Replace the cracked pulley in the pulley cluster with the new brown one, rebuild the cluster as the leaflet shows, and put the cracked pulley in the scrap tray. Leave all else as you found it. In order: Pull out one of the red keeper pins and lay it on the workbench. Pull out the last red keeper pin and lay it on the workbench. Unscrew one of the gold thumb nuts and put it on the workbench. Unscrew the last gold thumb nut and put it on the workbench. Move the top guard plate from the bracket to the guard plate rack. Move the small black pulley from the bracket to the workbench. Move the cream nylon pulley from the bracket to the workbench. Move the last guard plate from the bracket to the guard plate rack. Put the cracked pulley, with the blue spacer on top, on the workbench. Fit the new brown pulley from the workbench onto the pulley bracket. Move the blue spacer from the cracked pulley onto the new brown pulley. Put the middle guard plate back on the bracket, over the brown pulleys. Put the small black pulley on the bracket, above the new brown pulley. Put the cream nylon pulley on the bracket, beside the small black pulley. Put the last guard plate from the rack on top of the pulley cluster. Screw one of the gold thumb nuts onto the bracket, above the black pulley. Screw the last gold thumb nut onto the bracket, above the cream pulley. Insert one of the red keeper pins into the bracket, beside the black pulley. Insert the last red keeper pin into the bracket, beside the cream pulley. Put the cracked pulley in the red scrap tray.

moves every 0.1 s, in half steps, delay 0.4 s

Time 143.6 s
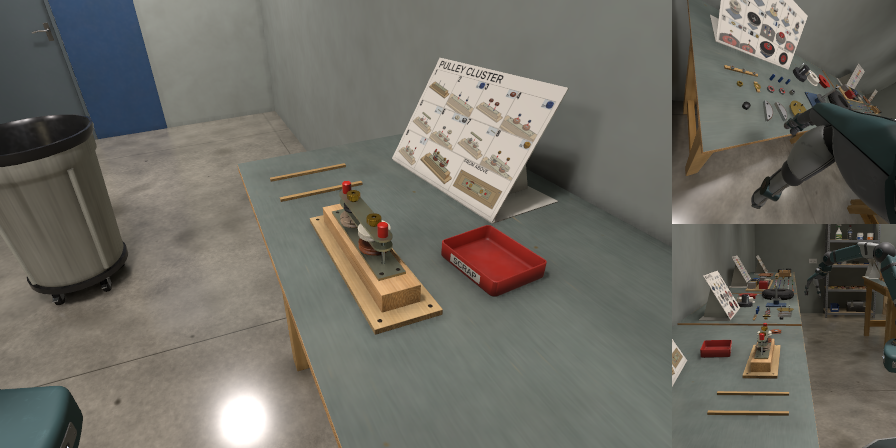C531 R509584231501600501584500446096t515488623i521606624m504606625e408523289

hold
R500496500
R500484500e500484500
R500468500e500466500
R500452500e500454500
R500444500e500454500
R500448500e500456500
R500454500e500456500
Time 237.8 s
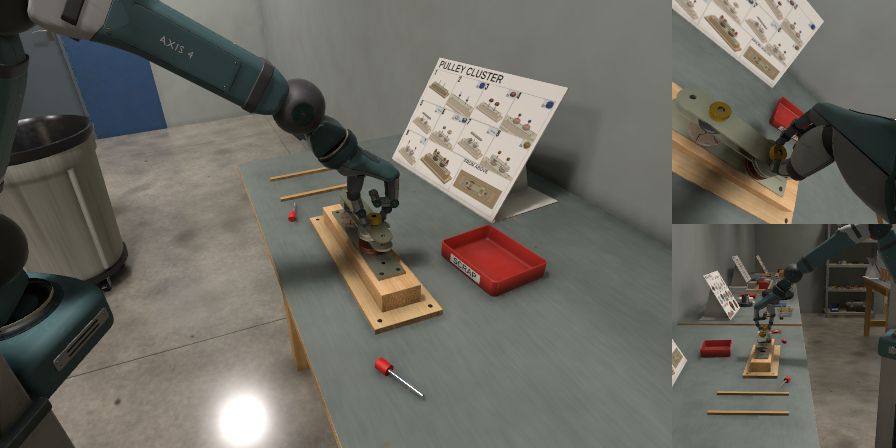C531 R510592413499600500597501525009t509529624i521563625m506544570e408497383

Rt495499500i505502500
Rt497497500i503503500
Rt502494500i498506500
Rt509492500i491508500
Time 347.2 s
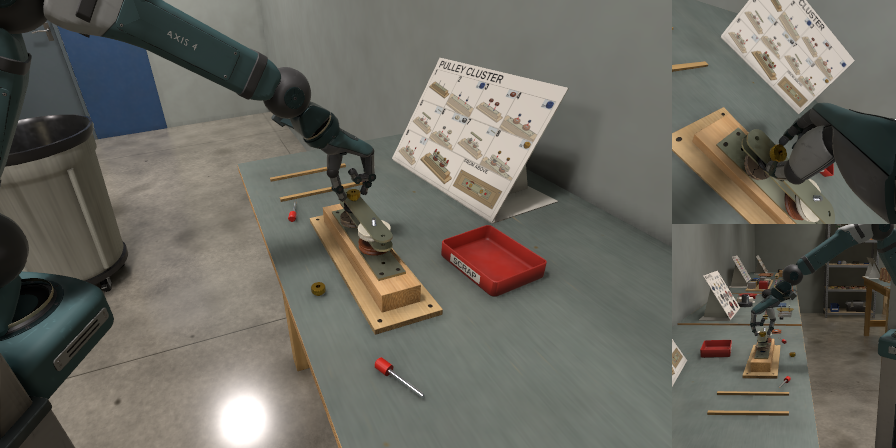C531 R501592437500600500590500543017t515524624i516570625m506543574e407497389

Rt500504500i500496500
hold
Ri500496500
Rt500500501i500496500
Rt500498500i500496500
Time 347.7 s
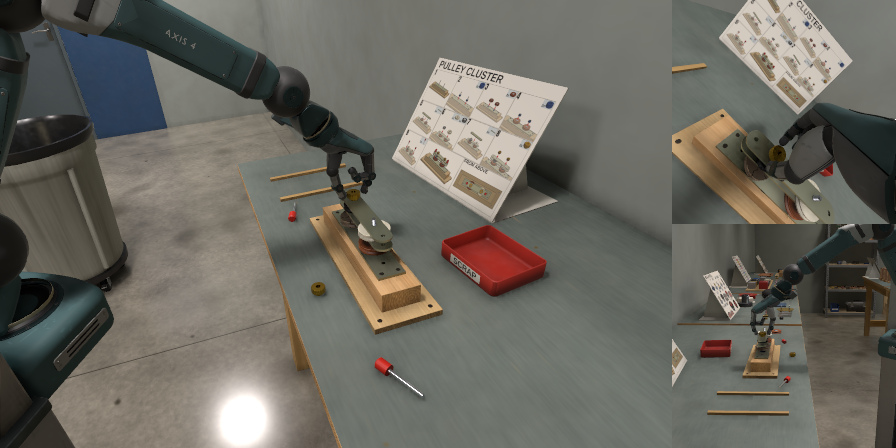C531 R501591437500600501591499542017t515524624i515570625m506543574e406497389

Rt500498500i500498500
Rt500504499i500497499m500500499
Rt501508499i501493498m500500497
Rt501508499
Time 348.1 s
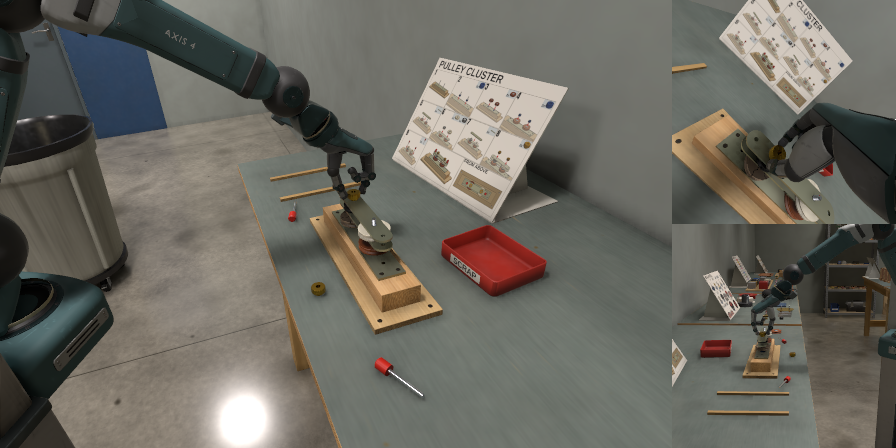C531 R501591437500600500591499542013t515526624i515565626m506543574e406497389

Rt501507498i501493498m500500497
Rt501508498i501492498m500500497
Rm500500497
Rm500500497
Rm500500497
Rm500500497
Ri501491498m500500497
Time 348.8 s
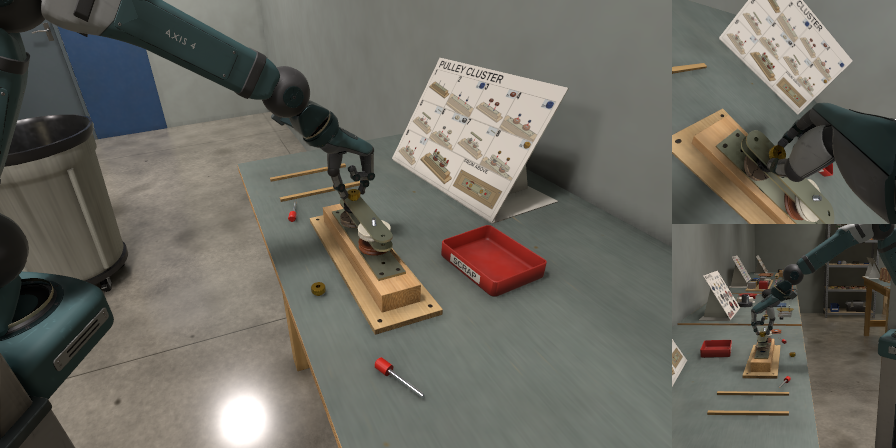C531 R501591437500600500591499542011t515528624i516564625m506544570e406497389

Rt501508498m500500497
hold
hold
Rm500501499
hold
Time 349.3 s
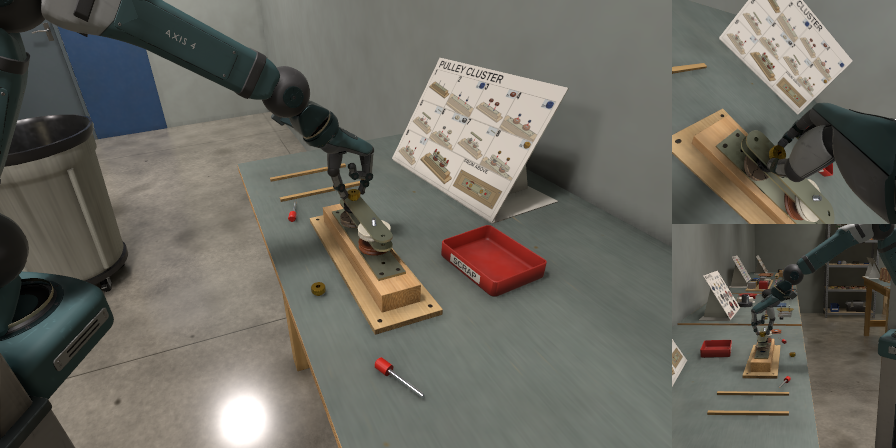C531 R501591437500600500591499542011t515528624i516564625m506544566e406497389

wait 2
Rt501506498i501494498m500500501
Rt500497500i500503500m500500502
Rt500495500i500505500m500500503
hold
Rt501497500i499502500m500500503
Rt502499500
Rt502501500
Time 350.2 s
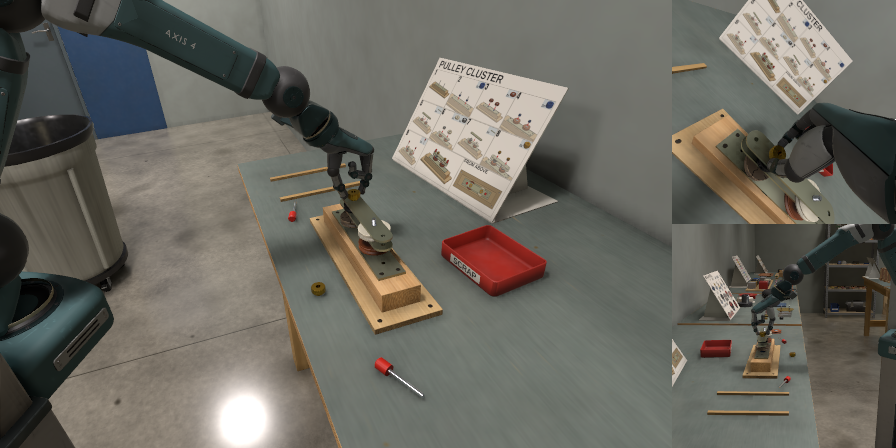C531 R501591437500600500591499542012t515528624i516565625m506545564e406497389

Rt501504500i500496500m500500501
Rt500510499i501490499m500500501
Rt500513498i502486498m500500502
Rt497511498i502488498
Ri502489497
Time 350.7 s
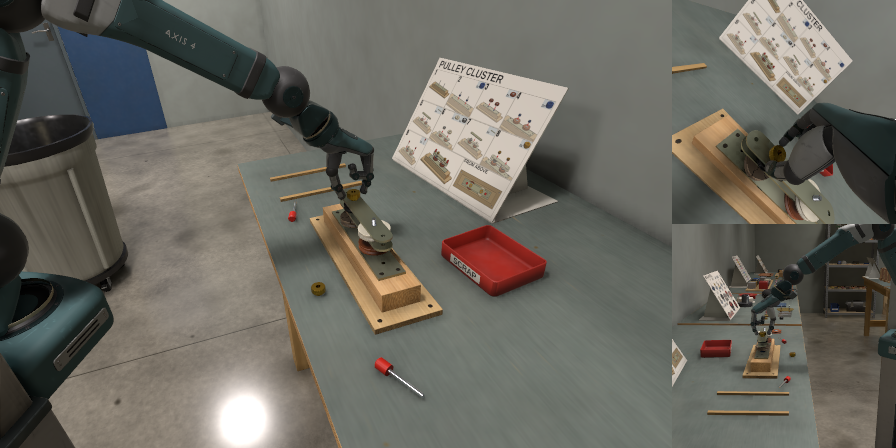C531 R501591437500600500591499542018t517524624i515569625m506544567e406497389

Rt496511497i503489496
Rt496512497i504488496
Rt495513497i505488496
Rt495514498i504487497
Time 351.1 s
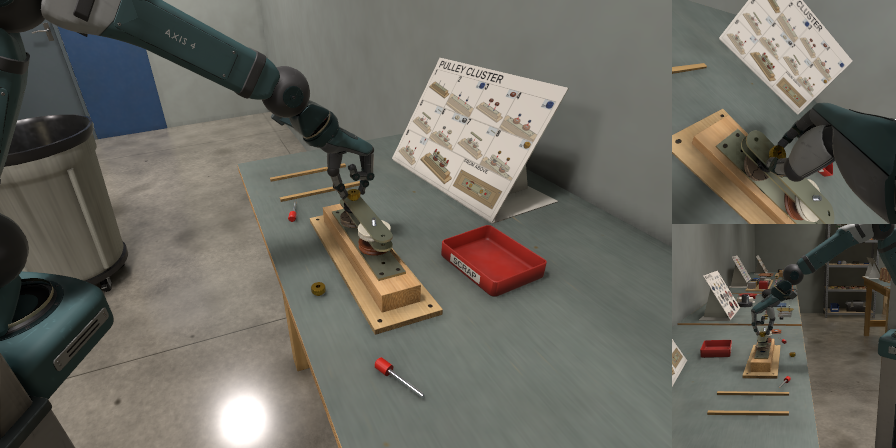C531 R501591437500600500591499542011t517529624i515564626m506544569e406497389

R501500497t496514498i503487497
Rt498515498i502487497
Ri501487497
Rt495503500i504497500
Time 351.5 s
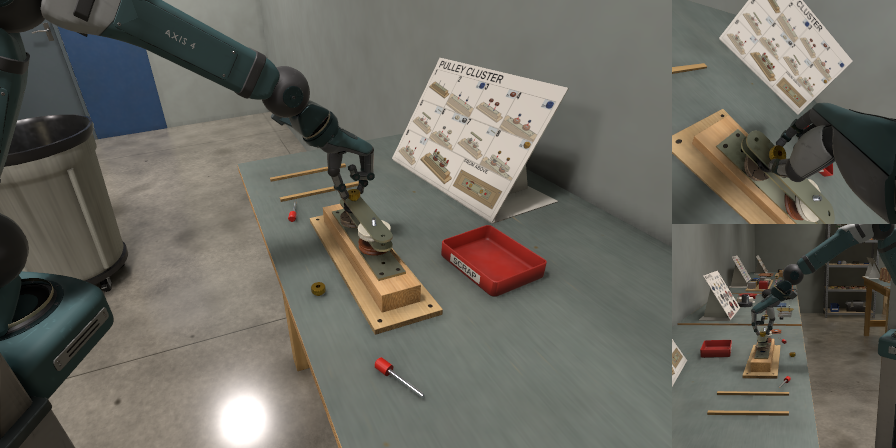C531 R501591437500600500591499542010t512529624i520563625m506544569e406497389

Rt494500500i504501500
Rt494499499i504502499
Rt499496499i500505499
R499500503t507493500i494507500
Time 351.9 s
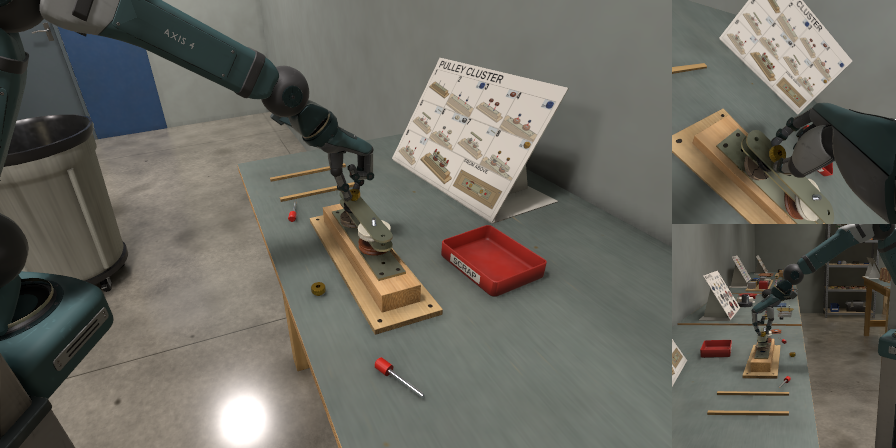C531 R501591437500600500591499542004t505533625i527559626m506544569e406497389

Rt514492500i487508500
Rt516494500i485506500
Rt511499499i490500500
Rt505506499i496493500m500500501
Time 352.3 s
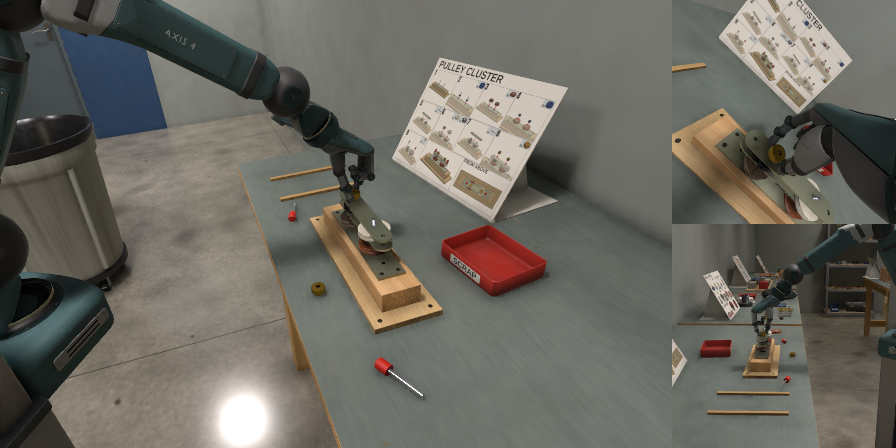C531 R501591437500600500591499542005t499532624i531560625m506544569e406497389

Rt502512498i501488498
Rt501513498i502487498
Rt498510498i502489497
Rt497510498i502489497
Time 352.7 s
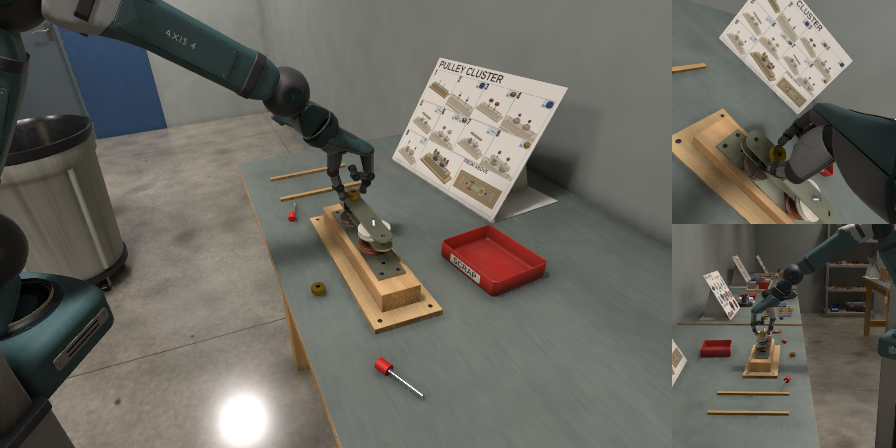C531 R501591437500600501591499542016t515525624i516568625m506544569e406497389

Rt496511497i503488496
Rt495512497i504488496
Rt496513497i505488496
Rt496514498i504487497
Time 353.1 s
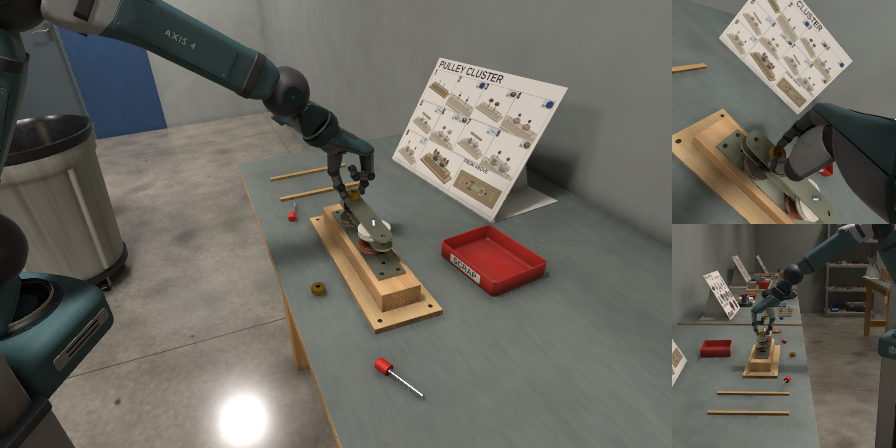C531 R501591437500600501591499542010t516529624i516564626m506544570e406497389

Rt498515498i503487497
R501500497t499515498i501487497
hold
Rt495501500i504500500
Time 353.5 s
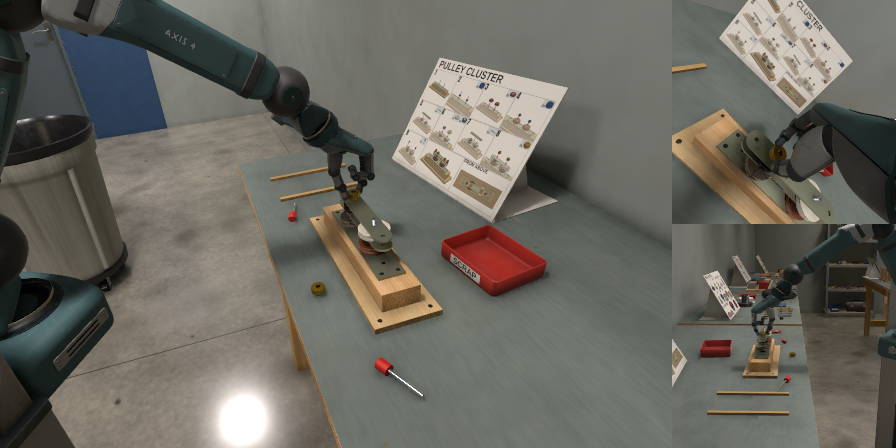C531 R501591437500600500591500542009t509530624i522562625m506544570e406497389

Rt494499500i505502500
Rt496497500i503504500
Rt503494500i497507500
Rt511492500i489508500
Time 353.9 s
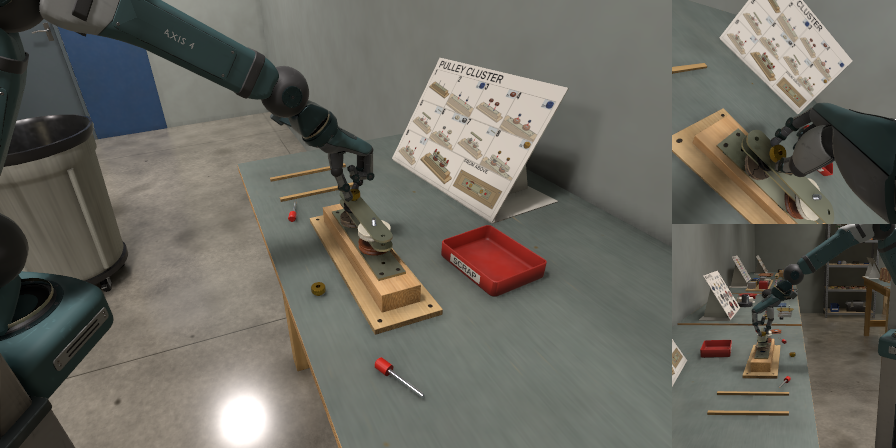C531 R501591437500600500591499542003t503534624i528558626m506544570e406497389

R499500503t516493500i484507500
Rt514496500i488502500
Rt508503499i494496499
Rt503510498i499489498
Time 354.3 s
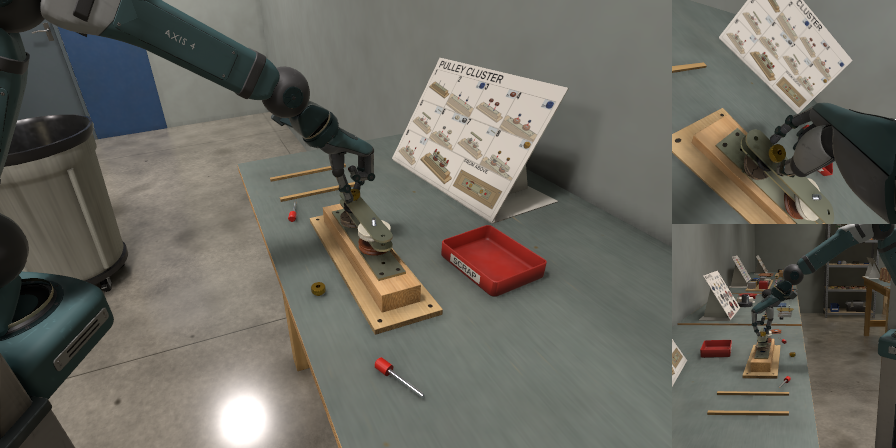C531 R501591437500600500591499542009t501530624i529564626m506544570e406497389

Rt501513497i501486497
Rt498511498
Rt497510497i502489497
Rt496511498i503488497
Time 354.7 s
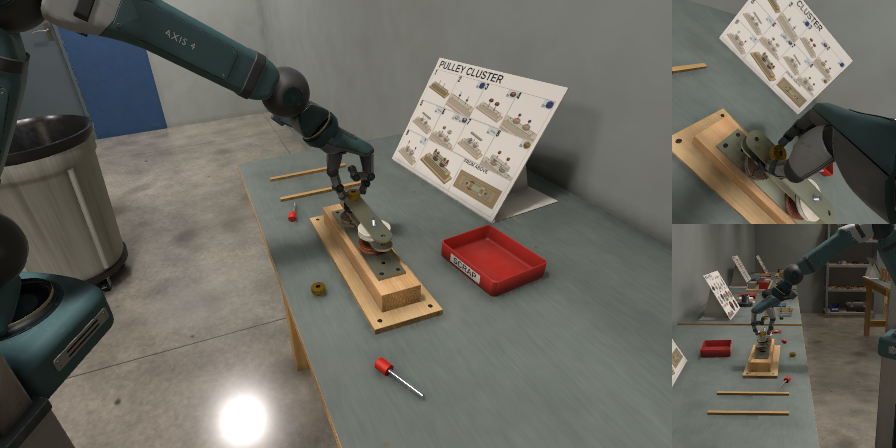C531 R501591437500600501591499542014t516527624i515566625m506544570e406497389

Rt496511498i505488497
Rt495512498i505487497
Rt496514497i505487496
Rt497515497i504486496
R502500499t498515498
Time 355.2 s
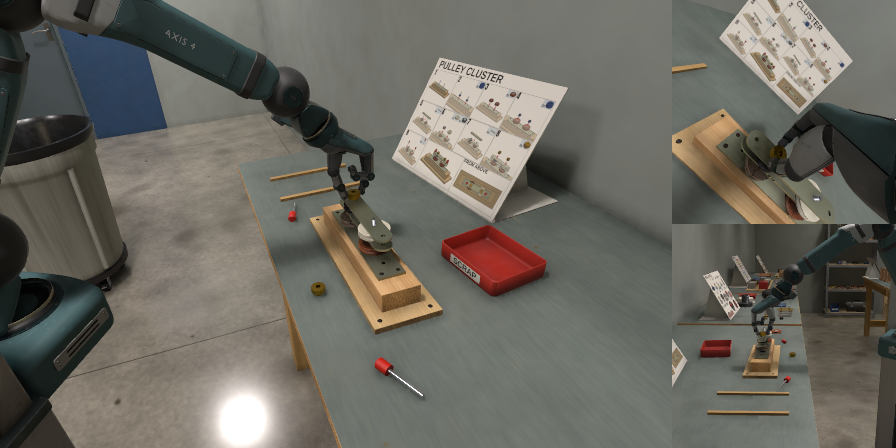C531 R501591437500600501591499542010t514529624i516564625m506544570e406497389

Rt500514498i500487497
Rt496502500i503499500
R502500499t495500499i505502500
Rt496498500i504503500
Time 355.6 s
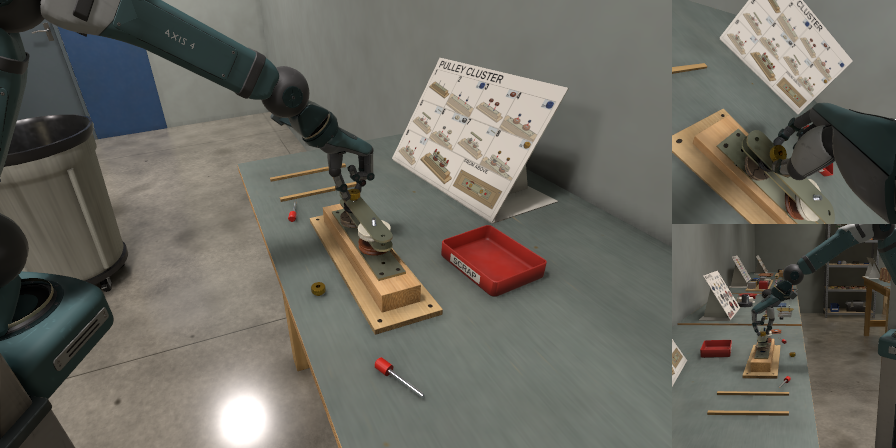C531 R501591437500600500591500542007t507531624i524561625m506544570e406497389

Rt500495500i499506500
Rt508492500i492508500
Rt515492500i486508500
Rt516494499i486505500
